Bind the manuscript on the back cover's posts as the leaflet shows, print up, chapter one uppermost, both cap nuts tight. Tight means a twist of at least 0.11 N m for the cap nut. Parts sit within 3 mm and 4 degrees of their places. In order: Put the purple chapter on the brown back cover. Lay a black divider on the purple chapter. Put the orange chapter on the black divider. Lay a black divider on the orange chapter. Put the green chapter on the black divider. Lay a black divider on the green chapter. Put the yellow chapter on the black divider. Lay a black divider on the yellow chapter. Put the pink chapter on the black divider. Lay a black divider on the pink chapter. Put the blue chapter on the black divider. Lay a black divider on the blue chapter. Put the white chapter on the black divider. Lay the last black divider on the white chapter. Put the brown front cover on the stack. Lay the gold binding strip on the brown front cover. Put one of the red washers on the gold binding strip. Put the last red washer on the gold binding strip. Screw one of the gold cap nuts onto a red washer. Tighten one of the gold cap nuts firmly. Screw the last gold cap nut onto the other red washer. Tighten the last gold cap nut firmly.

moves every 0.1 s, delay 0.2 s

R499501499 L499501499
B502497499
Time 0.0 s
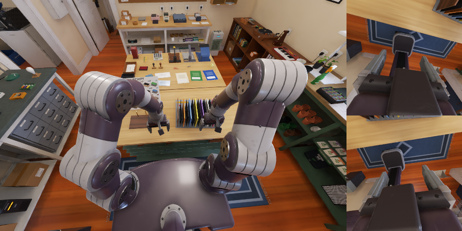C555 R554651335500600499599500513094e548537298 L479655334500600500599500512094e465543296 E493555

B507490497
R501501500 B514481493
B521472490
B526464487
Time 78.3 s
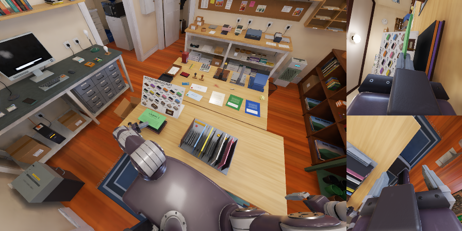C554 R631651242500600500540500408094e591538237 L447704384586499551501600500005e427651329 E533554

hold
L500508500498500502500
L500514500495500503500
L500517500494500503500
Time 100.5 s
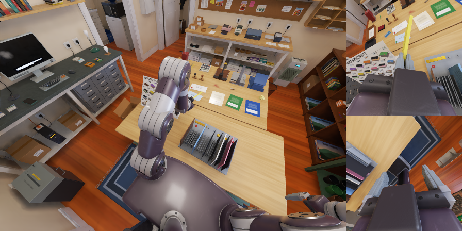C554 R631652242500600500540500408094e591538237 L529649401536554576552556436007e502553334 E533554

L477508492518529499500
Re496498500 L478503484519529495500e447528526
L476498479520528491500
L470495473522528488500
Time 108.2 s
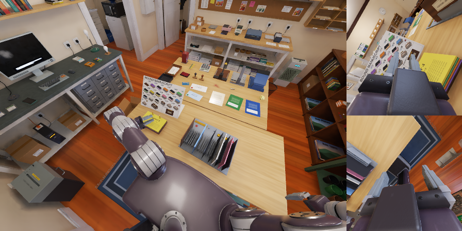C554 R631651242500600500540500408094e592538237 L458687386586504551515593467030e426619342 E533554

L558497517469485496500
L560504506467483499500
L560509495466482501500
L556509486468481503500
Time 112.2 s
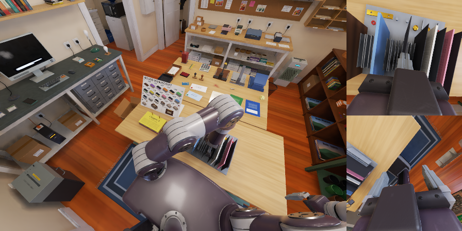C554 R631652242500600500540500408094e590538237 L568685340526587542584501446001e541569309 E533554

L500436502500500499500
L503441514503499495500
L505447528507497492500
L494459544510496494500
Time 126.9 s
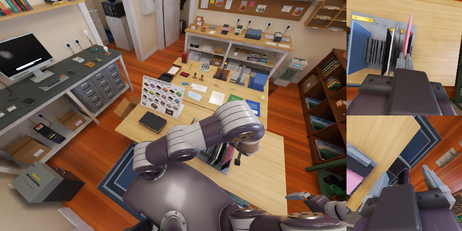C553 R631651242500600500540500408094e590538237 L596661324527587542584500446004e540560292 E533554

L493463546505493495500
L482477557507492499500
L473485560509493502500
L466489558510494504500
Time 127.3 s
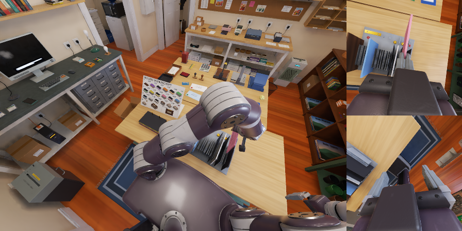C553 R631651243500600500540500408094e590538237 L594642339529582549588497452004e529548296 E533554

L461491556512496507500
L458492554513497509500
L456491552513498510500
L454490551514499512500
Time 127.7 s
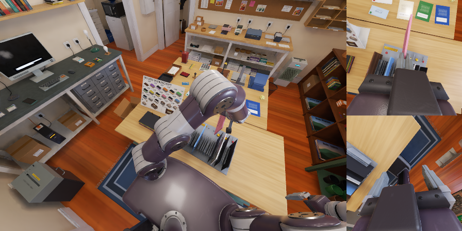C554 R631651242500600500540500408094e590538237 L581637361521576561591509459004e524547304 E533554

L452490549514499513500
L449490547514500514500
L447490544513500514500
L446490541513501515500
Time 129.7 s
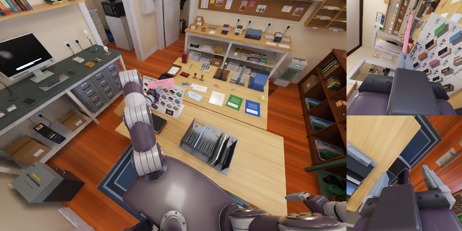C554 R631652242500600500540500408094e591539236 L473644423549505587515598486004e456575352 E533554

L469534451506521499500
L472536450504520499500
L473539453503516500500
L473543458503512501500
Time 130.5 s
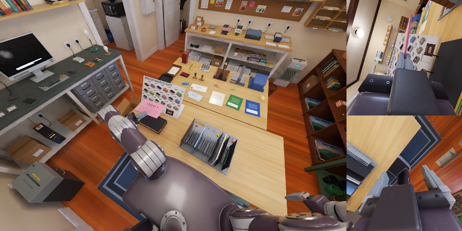C554 R631651242500600500540500408094e591539237 L447677387585496552508600495004e421616338 E533554

L504529499503502504500
L505517500502501503500
hold
L501502500
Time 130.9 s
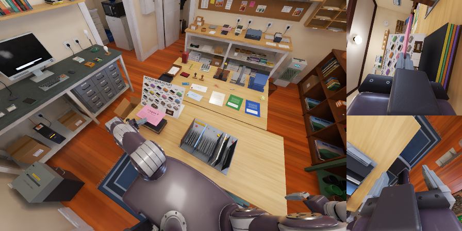C554 R631651242500600500540500408094e591539237 L446693385587499549501600499004e422635334 E533554

hold
hold
hold
hold
L501501499
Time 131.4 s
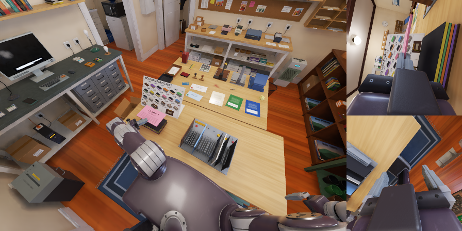C554 R631651242500600500540500408094e591539237 L446694385587500549500600500004e423637334 E533554

L502501499
hold
L501500499
hold
hold
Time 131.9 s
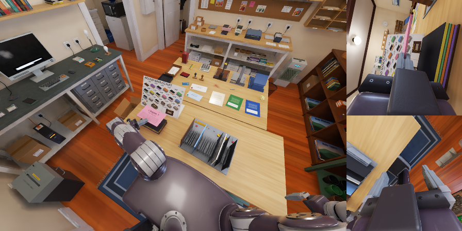C554 R631651242500600500540500408094e591539237 L447694385587500549500600500004e423636334 E533554

L500501499501500500500
L499500499
L499500499
hold
hold
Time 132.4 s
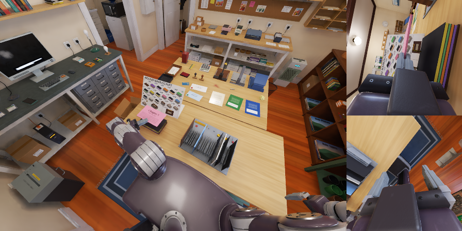C554 R631651242500600500540500408094e591539237 L447694385587500548500600500004e422636334 E533554

L501512499500499500500
L501523498500498500500
L501523498
L500517499
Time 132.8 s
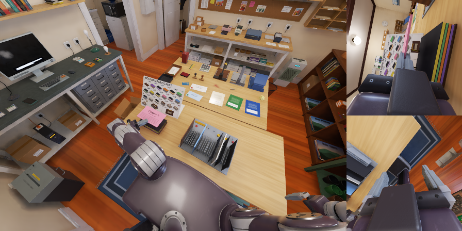C554 R631651242500600500540500408094e591539237 L447697385587500549500600500004e423638333 E533554

L500514500
L500511500
L500506500
hold
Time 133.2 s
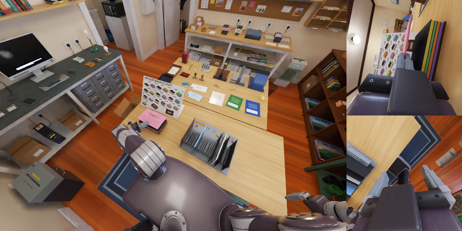C554 R631651242500600500540500408094e591539237 L447704384587500550500600500004e426649330 E533554

hold
L500505500498500501500
L500509500496500502500
L500510500495500503500
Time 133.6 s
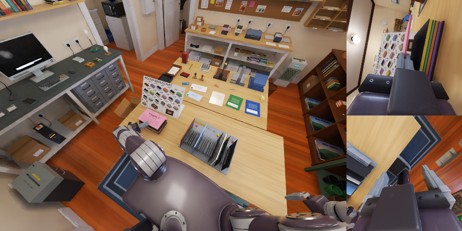C554 R631651242500600500540500408094e591539237 L447705384587501550500600500004e427651329 E533554

L500510500495500504500
L500508500496500503500
L500505500497500502515
L500503500499500501511
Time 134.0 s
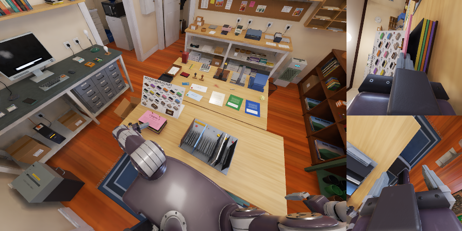C554 R631651242500600500540500408094e591539237 L447709385586509550495600492004e427649330 E533554

hold
hold
hold
hold
hold
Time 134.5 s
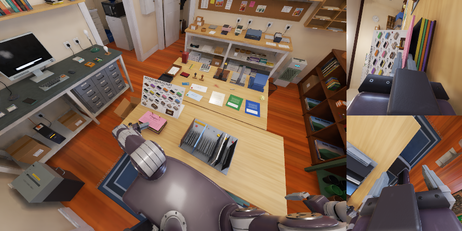C554 R631651242500600500540500408094e591539237 L447709385586510550494599490015e427649330 E533554

L494501491
L489501483
L488500481
L490499483499501500514
L494497490499501499500
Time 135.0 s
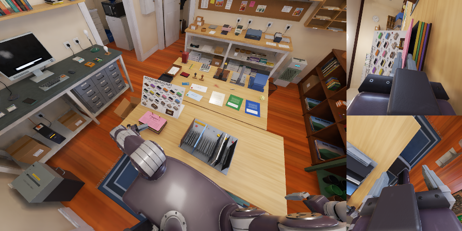C554 R631651242500600500540500408094e591539237 L444709380586511550494599490015e424648328 E533554

L499493498499500498500
L506482502496501495500
L512469504494502493500
L523460512492501491500
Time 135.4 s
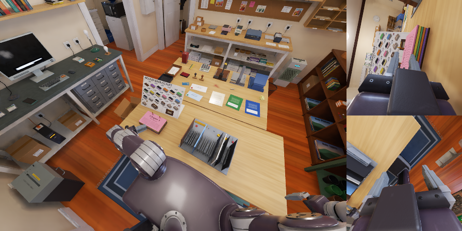C553 R631651242500600500540500408094e591539237 L443706377586509550496599488029e421645327 E533554

L534457520490501491500
L541461528489498492500
Re496498499 L545467534487494492500e523453535
L547475537483490493500
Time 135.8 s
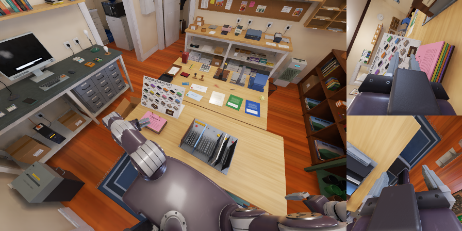C553 R631651242500600500540500408094e591539237 L454689384587505548508596475029e422627336 E533554

L549482536480487495500
L553489532478485496500
Re500496500 L557496524475483497500e529476514
L559502513472482499500
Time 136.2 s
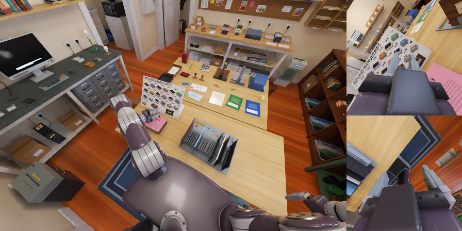C554 R631651242500600500540500408094e591539237 L475678400579512560523585453029e435608350 E533554

L562507503469480503500
L559510491470479504500
L555508483472479505500
L551502477476479505500
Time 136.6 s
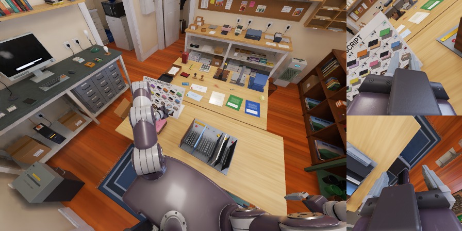C554 R631652242500600500540500408094e591539237 L500681405560539570541560431029e462593359 E533554

L548496473481479503500
L548492470485479501500
L550489468487480499500
L549488464489482496500
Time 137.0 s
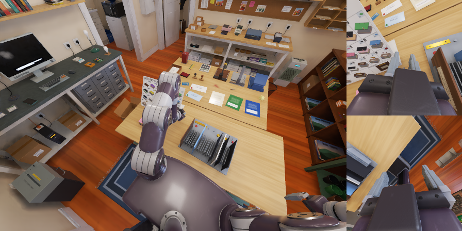C554 R631652242500600500540500408094e591539237 L522680396536565568561538431029e496577353 E533554

L548488459490484494500
L544490454490485493500
L541493450490487492500
L537496446489489492500
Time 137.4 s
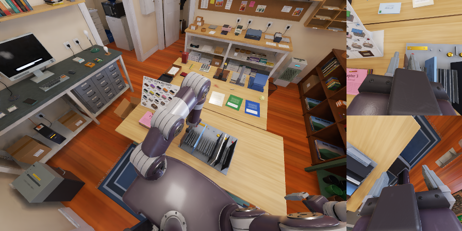C554 R631652242500600500540500408094e591539237 L544675379522574564580523445029e521567334 E533554

L532497444489491493500
L530497441490494494500
L528498440491498495500
L524499438492503497500
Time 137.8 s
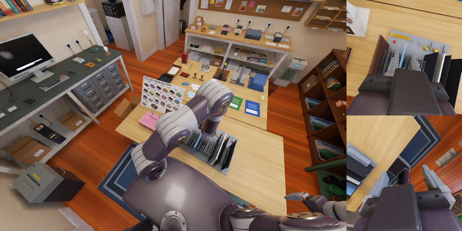C553 R631652242500600500540500408094e591539237 L560672355521580556590506457029e532561316 E533554

L520500439493507498500
L513504448495509500500
L507507460497509501500
L502509476499506502500
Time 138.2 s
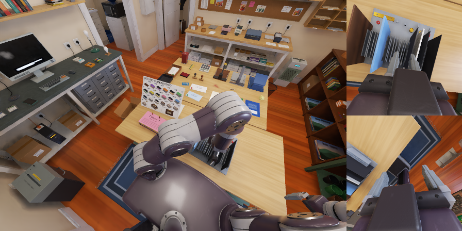C553 R631652242500600500540500408094e591539238 L570672329526585546588499452029e536558299 E533554

L500509490499503502500
L499506497499502501500
hold
hold
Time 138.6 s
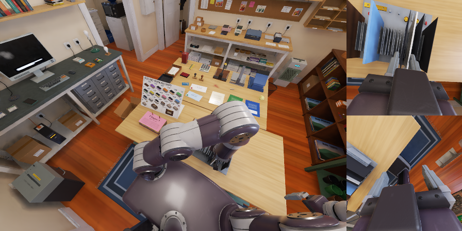C553 R631652242500600500540500408094e591539238 L571675320527587542584500446029e538559292 E533554

hold
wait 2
L498501500
L497501500
hold
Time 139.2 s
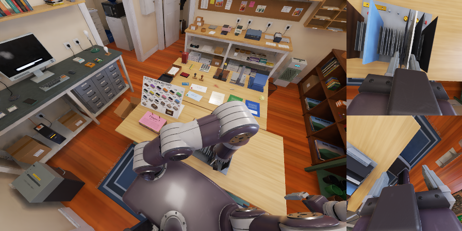C553 R631652242500600500540500408094e591539237 L571675320527587542584500446029e538559292 E533554

hold
hold
L508518515500500500483
L517535529
L519538532
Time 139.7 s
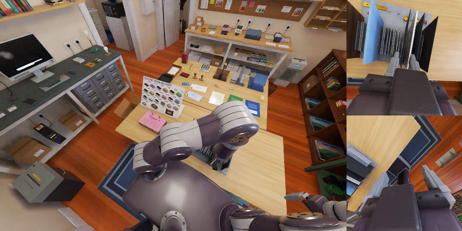C553 R631652242500600500540500408094e591539237 L571675320527587542584500446029e538559292 E533554

L516534527500500499500
L509523516
L502510506500500499487
L499503500
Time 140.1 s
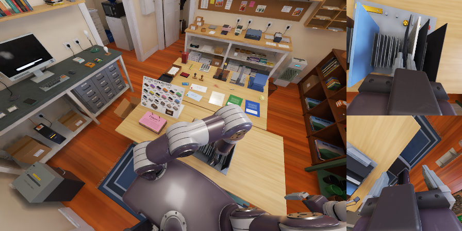C554 R631652242500600500540500408094e590539237 L578690332526587542584501446012e546574302 E533554

hold
hold
hold
L499488500
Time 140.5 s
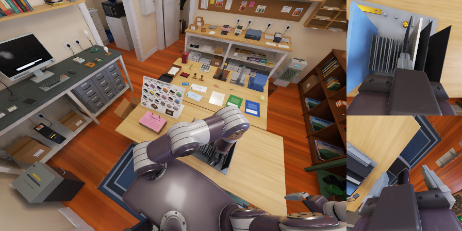C553 R631652242500600500540500408094e591539237 L580692334527587542584500446001e547577303 E533554

L499472500
L499454500
L499441500
L498435500
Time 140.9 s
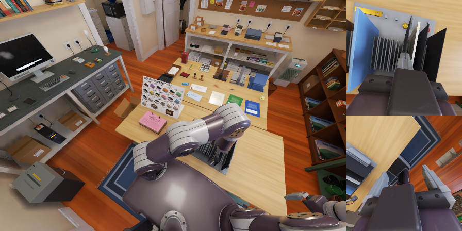C553 R631652242500600500540500408094e590539237 L579686334527587542584500446001e544571302 E533554

L498437502
L503442514503498496500
L504449528506497493500
L495461545508496495500
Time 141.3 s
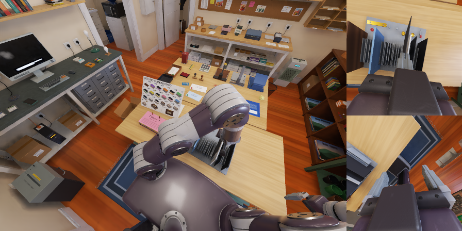C553 R631652242500600500540500408094e591539237 L580659334528586542584500446001e530550299 E533554

L482476556511496499500
L472484561514497504500
L467488560516499507500
L463488559518502510500
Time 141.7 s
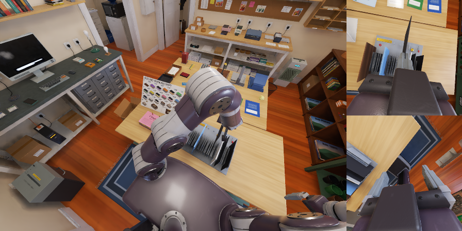C553 R631652242500600500540500408094e591539237 L578641353530579553587501450001e520543303 E533554

L461488556519503513500
L458488555520505514500
L457489554520507515500
L455490551520508517500
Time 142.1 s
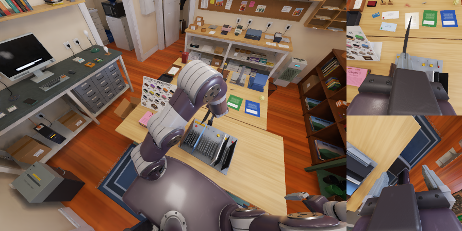C553 R631652242500600500540500408094e591539237 L562635378521567571583526451001e516544311 E533554

L453492548521510519500
L454495544521514520500
L456500537520518520500
L463506526518522517500
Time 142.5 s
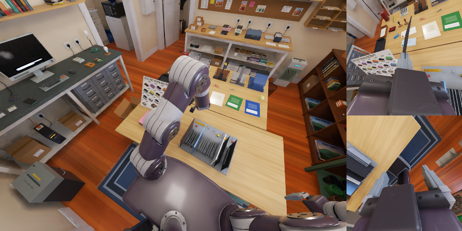C554 R631652242500600500540500408094e591539237 L543631401516548586566560454001e510546322 E533554

L470511516516524513500
L478516504513526509500
L483519495511528506500
L485518485510529501500
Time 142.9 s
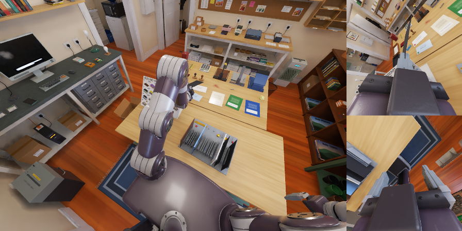C554 R631652242500600500540500408094e591539237 L527632413534531589532585458001e498553336 E533554

L485516477510531496500
L482514469510531493500
L477512462510532491500
L470510456509532489500
